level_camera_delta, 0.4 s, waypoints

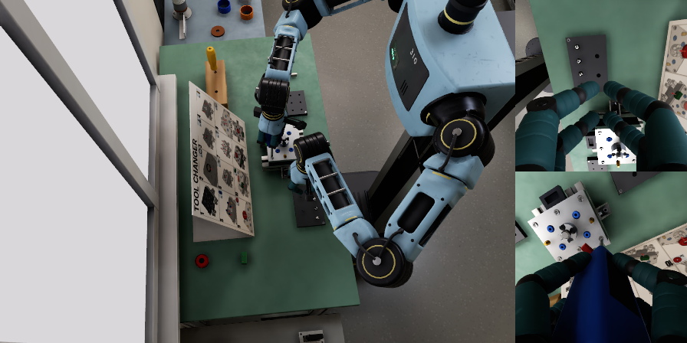R 18 1041 580, -1 100 2, -36 2 -93, 18, tips 20 -16 129, 19 18 130, -19 17 130, -19 -17 130. L 105 1073 439, 0 100 0, -100 0 -1, 3, tips 19 10 131, 19 -10 131, -19 -9 131, -19 10 131. Base. Camera 2106, -2 91 41, 100 2 0

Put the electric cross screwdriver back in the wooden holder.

R535483504500500500485t498525487i500461475m500462475r502539474 L503499501500500500499t500500499i500501500m500500500r500500500 B500500500
